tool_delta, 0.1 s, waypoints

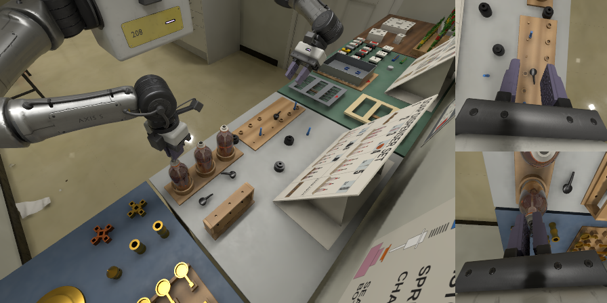R -157 432 352, 0 100 0, 85 0 -52, 9. L 216 402 643, -54 71 -45, -64 0 77, 32. Base. Camera 608, -3 78 63, 100 3 0

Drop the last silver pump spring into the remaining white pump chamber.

R500500509500500501498 L500500500500500500500 B500500500
